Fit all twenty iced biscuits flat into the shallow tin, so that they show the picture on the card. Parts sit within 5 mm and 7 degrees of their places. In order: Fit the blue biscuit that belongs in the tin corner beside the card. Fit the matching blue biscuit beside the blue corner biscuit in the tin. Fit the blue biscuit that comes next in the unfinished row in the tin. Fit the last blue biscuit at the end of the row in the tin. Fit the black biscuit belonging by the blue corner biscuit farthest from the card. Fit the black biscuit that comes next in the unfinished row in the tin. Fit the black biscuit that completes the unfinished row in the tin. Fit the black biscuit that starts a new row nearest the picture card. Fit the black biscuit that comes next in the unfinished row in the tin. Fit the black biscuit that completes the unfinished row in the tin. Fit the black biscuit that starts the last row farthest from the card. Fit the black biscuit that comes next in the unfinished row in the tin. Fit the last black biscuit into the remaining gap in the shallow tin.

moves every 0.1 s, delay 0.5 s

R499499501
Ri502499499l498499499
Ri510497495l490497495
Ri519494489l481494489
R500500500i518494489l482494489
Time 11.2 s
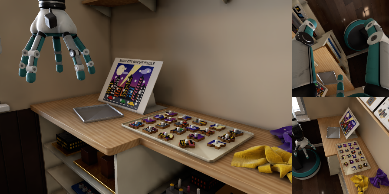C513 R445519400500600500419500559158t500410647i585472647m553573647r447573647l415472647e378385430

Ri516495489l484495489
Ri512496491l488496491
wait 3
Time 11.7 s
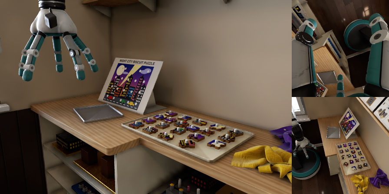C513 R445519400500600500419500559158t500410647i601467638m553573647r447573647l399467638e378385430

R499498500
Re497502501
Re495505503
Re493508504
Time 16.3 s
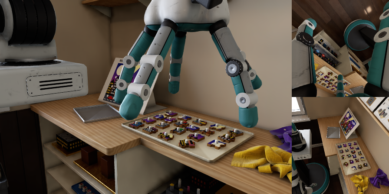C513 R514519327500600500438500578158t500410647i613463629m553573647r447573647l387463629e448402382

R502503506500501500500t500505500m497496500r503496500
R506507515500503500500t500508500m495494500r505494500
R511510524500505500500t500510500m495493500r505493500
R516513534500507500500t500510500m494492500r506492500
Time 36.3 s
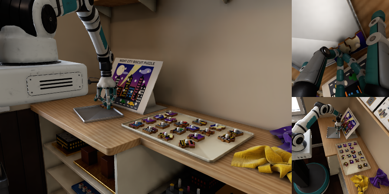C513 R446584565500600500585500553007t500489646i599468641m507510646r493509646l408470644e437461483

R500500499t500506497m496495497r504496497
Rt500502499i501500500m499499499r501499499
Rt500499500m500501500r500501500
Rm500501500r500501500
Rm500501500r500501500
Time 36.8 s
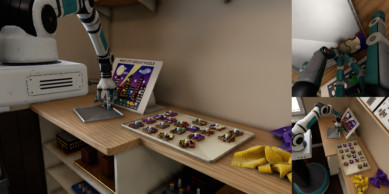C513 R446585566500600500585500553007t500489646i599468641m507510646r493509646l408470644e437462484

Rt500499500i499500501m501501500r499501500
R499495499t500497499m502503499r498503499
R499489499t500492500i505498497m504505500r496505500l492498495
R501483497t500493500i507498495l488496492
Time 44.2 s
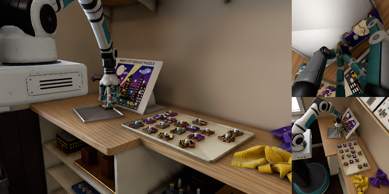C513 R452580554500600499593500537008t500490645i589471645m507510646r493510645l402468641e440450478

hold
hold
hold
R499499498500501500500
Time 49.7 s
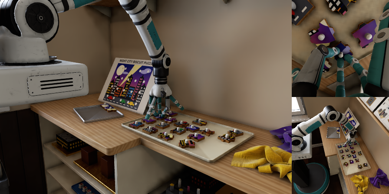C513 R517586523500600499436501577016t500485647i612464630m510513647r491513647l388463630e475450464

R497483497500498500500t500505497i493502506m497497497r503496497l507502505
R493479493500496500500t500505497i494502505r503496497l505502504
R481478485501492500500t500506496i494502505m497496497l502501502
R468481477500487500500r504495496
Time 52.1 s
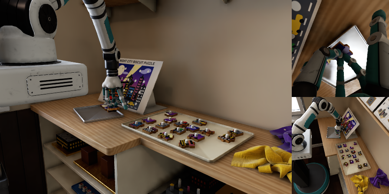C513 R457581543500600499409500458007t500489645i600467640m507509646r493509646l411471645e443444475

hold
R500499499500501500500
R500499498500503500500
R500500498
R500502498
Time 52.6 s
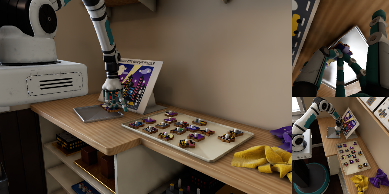C513 R457582543500600500409500458008t500489646i600467640m507510646r493510646l411471645e444444475

R500503499
R500504499
R499504500
R499504500
R500502500
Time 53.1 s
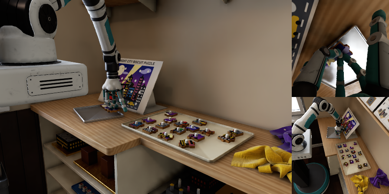C513 R457583543500600500408500461008t500489646i600467640m507510646r493510646l411471645e444445475

R500501499
hold
hold
hold
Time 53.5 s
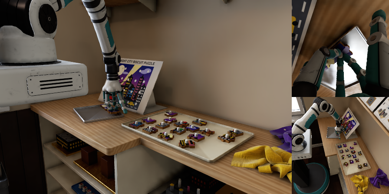C513 R457585544500600500408500461008t500489646i600467640m507510646r493510646l411471645e444447476

R500498499t500503498m498498498r502497498
R501497499t500499500m500499500r500499500
R501498499m500501500r500501500
R500500498m500501500r500501500
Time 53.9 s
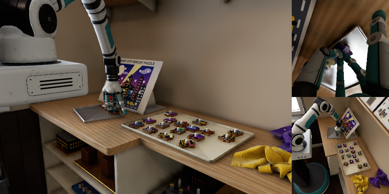C513 R457586544500600500408500461008t500489646i600467640m507510646r493510646l411471645e444447477

Rt500499500m501501500r499501500
Rm501501500r499501500
R500495499t500495500i501500499m503504500r497504500l498499499
R500490498t500494500i506498495m503505500r497505500l488496494
R501484495500501500500i505498496m503504500r497504500l484495491
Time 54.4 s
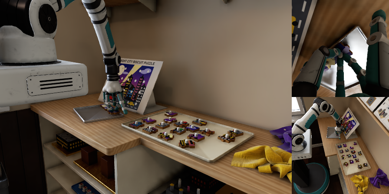C513 R458586544500600500408500461011t500487646i600467640m508511646r492511646l411471645e444447476

R504480490500503500500i512496490l485495490
R511478479500509500500t500498500l489496491
R519481465500515500500i508498493l491497492
R529487453500520500500i505499496
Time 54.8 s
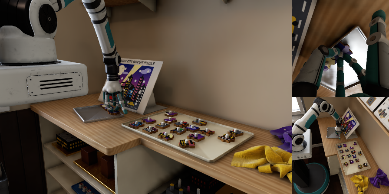C513 R458583543500600500408500461020t500482646i600467640m510515646r489515646l405469642e444446476

R537493446500524500500l496499497
R543499446500527500500
R547502449500528500500i504499496
R550501453499528500500i503499497
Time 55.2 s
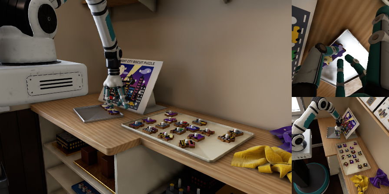C513 R463576535500600500404500473024t500480646i606465635m511516646r488516646l392465633e446436469

R553499457499528500500i503499497
R556498462499528499500
R559498465499528499500i504499496
R563497470500528499500
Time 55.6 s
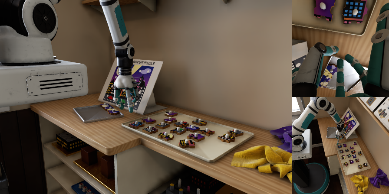C513 R481575512500600501401500513024t500479646i610464632m512516646r488516646l387464629e457428459

R566497474500528499500
R567500479499527500500
R566504483500526500500
R556508488500522499500
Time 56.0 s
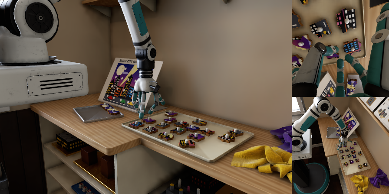C513 R506575496500600500415500553024t500479646i610464631m512516646r488516646l388464630e470428450

R544509492500517499500
R527508496500510499500
R513506498500505499500
R504503499
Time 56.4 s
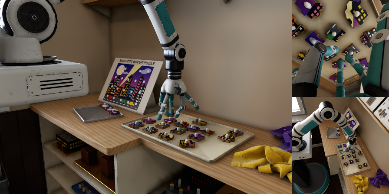C513 R539576486499600500448499586024t500479646i611464631m512516646r488516646l388464630e484435444

hold
hold
R499503499
R499507499i502499498m499499500r501499500
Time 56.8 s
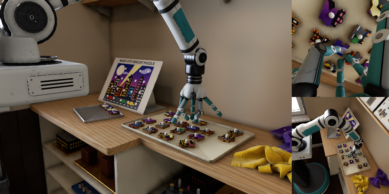C513 R549579485499600500460500592024t500479646i611464631m512516646r488516646l388464630e491443443

R499512500m500499500
R499514500t500504498i501499499m498497498r502497498l502500502
R499510499t500502500i502499498m499498500r501498500l500500499
R499505499t500505501m498497501r502497501
Rt500507501r502498501
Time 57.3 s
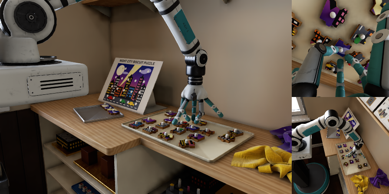C513 R549580485500600500460500592024t500479646i611464631m512516646r488516646l388464630e492444444

Rt500504500m497497500r503496500
Rt500505500m497496500r503496500
R500499499t500502499m498498499r502498499
R500495499t500506496i498501502m497495496r503496496l499499499
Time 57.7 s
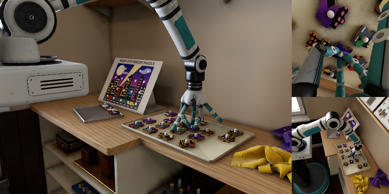C513 R549586485500600500460500592020t500482645i612464630m510514646r490514646l389464631e493448445

R499490499t500510493i494502505m495493494r505493494l502501502
R497484500i492503507l504501504
R492480502l505502504
R481478510500502500500i494502505l505502504
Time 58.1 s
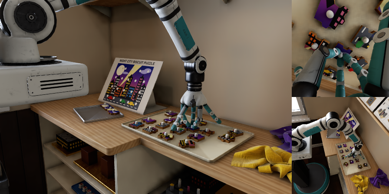C513 R549586485500600500460500592010t500487647i613463629m508511647r492510647l391465633e493448445

R468481518500503500500i494502505l506502504
R455488526500503500500i494502504m495494496r505493496l504501503
R446495531500504500500i497501502
R442498535500505501500i498500501l503501501
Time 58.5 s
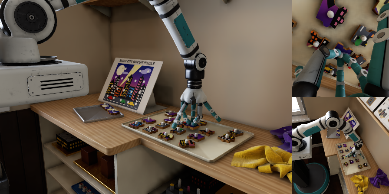C513 R548581486500600500460500592008t500489645i606465635m507510645r493510645l395466636e490443444

R441499536500505501500i497501502l501500500
R441500536500505500500
R441500535500504500500l504501502
R440499534501504501500
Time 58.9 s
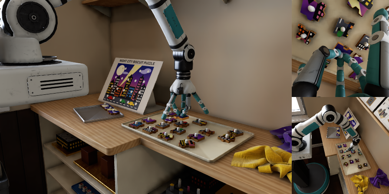C513 R532575495501600500465500594007t500489645i599468640m507510645r493509645l400468640e480435449

R439499533501505501500l506502503
R439498532500505501500l504502502
R442498530500504501500l504502502
R451503525501504501500
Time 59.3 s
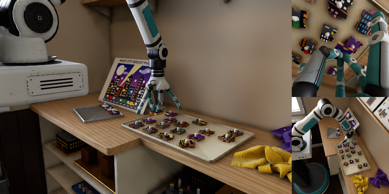C513 R506575511501600499472501596007t500489645i597469642m507510645r493509645l402468641e467433458

R462508520501503501500
R476512512
R488513505
R496511501
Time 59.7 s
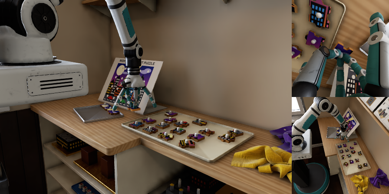C513 R479575525500600499479501598007t500489645i596469642m507510645r493509645l408470644e453434465

R499508499
hold
hold
hold
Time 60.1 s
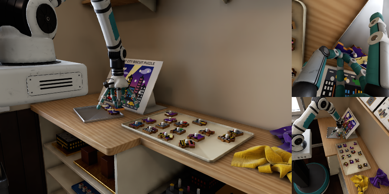C513 R464579533500600499482501598007t500489645i596469642m507510645r493509646l410471645e447438470

hold
hold
hold
hold
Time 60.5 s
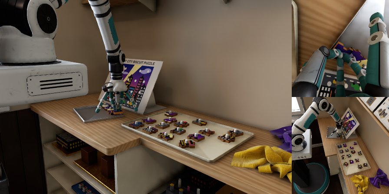C513 R464582533499600500482500598007t500489645i596469642m507510645r493509646l410471645e448440471

R500499498500501500500
R500499498500502499500
R499500498
R499502499
R500504499
R500504499
R500504499
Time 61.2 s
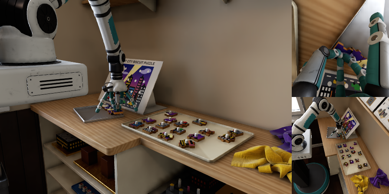C513 R464582533500600500484500599007t500489645i596469642m507510645r493509646l410471645e447440471

R500504499t500508496m494494496r506493495l501500500
R500503499
R500501499
hold
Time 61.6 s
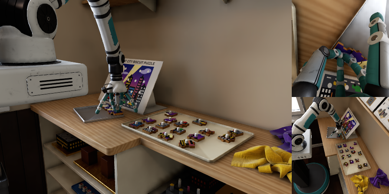C513 R464584533500600499484501599007t500489645i596469642m507510645r493509646l410471645e447441472

hold
Rt500505497m496496497r504495497
R499498499t500501499m499499499r501499499
R499499499t500499500m500501500r500501500
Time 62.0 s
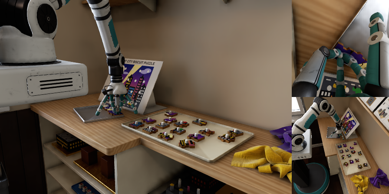C513 R464586533500600500484500599007t500489645i596469642m507510646r493509646l411471645e448442473

Rm500501500r500501500
R500500499t500499500m500501500r500501500
R500499499m501501500r499501500
R500495498t500496500m502503500r498503500
R501490498t500495500i507498495m503504500r497505500l490497495
R503483497t500495500i509497493m503504500r497504500l484495491
R506479494t500496501i510497493m503503501
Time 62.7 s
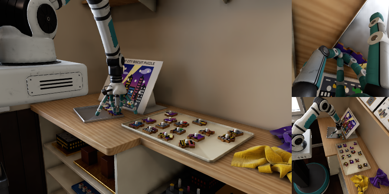C513 R463586533500600500484500599011t500487646i596469642m508511646r492511646l411471645e448442473

R515479485i510496492r498502501l488496491
R526482475i508497493l490497492
R538488465500501501500
R547494459500502500500i503499497l495498496
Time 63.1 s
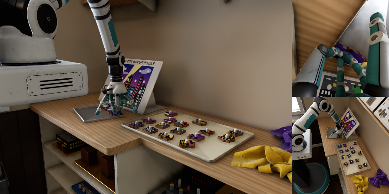C513 R464583533500600500484500599018t500483646i599468640m510514646r490514646l406470643e448439471

R551497456500502500500i504499496
R551497454500502500500i504499496
R551498454
R551499455499502499500i503499498
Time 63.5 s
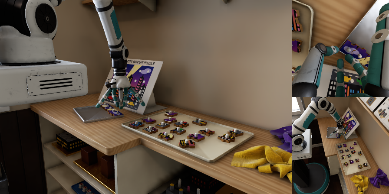C513 R473575526500600500484500599024t500480647i610464632m512516647r488516647l391465632e453432464

R551500454
R550500454500502499500
R551499454500502500500
R553499455499502500500i501500499
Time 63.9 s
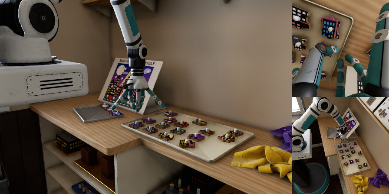C513 R495574507499600501487499599025t500480647i610464632m512516647r488516647l387463629e465428454

R553503457
R550506460500501499500
R541509465500501499500
R531510471499502499500
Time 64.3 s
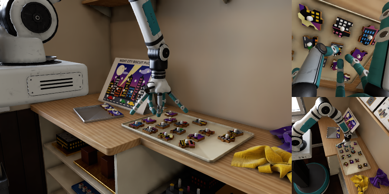C513 R518574487499600501490499599025t500480647i612464630m512516647r488516647l387463629e477429444

R519508481
R509505491
R502502497
hold
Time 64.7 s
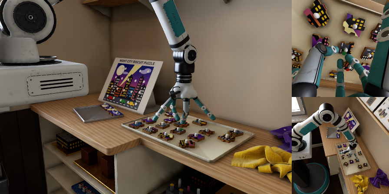C513 R543577468499600500492499600025t500480647i613464629m512516647r488516647l387463629e489434435

hold
hold
hold
hold
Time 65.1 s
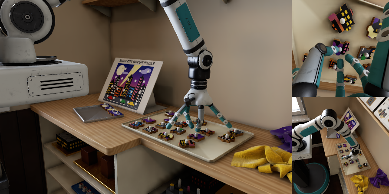C513 R548580463500600500493500600025t500480647i613464629m512516647r488516647l387463629e493437433

hold
R499499500
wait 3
R500502498
R500506498t500502500m499499500r501499500
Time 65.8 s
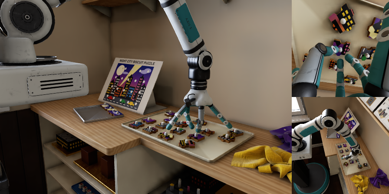C513 R548580463500600499493501600025t500480647i613464629m512516647r488516647l387463629e493437433

R500511498t500503499i499500501m498498499r502498499
R500513498t500501500i500499500m499499500r501499500
R500509498t500504500m497497500r503497500
R499504498t500504500m497496500r503496500
R499501499t500505500m497496500r503496500
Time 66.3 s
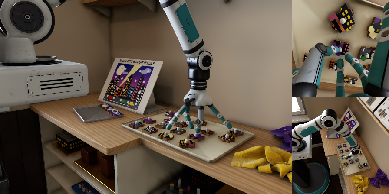C513 R548581463500600499493501600025t500480647i613464629m512516647r488516647l387463629e493438434

Rt500505500i500501500m497496500r503495500
Rt500501499m499499499r501499499
R500498499t500504497i498501502m497496497r503496497l501501501
R500495499t500508495i494502505m495493495r505493495l505502504
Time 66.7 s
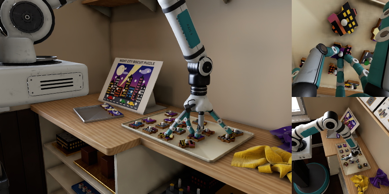C513 R548585462500600499493501600019t500483647i613463629m510514647r490514647l387463629e495440434

R500490500t500510494m494492495r506492495l507502506
R497484501i494502505l506502505
R493480503i494502505l506502505
R484479510500501500500i494502505l506502505
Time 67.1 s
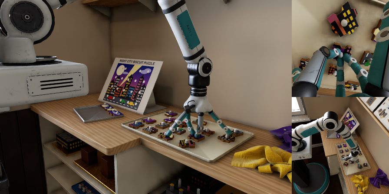C513 R548586462500600499493501600010t500487646i612464629m508511647r492511647l387463629e495441434

R473482517500502500500i494502504l506502504
R462488526500503500500i494502504l506502504
R454494532500504500500i493502504
R450498536501504500500i493502504l505501503
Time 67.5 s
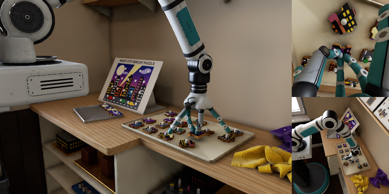C513 R548581463500600499493501600007t500489645i606466635m507509646r493509646l394466635e492436433

R448500537501504501500t500509495i494502504
R448501537500504501500i495502503l504501502
R448500536500504501500
R447498535501504501500
